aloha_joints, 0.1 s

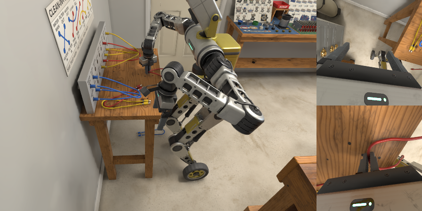R joints 75 64 -95 133 70 -83 135, 309 -232 808, 2 -5 -100, -90 -43 0, 7. L joints 118 91 -94 124 -83 100 -146, 337 380 1012, 20 0 -98, 0 -100 0, 110. Torso joints 355. Base. Camera 442 920 1590, -14 -71 -69, -99 15 4
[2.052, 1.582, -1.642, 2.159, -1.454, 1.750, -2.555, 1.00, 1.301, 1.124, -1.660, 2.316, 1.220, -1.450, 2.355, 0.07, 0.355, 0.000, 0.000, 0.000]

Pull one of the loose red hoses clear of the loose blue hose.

[2.052, 1.582, -1.642, 2.159, -1.455, 1.750, -2.555, 1.00, 1.307, 1.120, -1.651, 2.312, 1.223, -1.448, 2.358, 0.00, 0.355, 0.000, 0.000, 0.000]
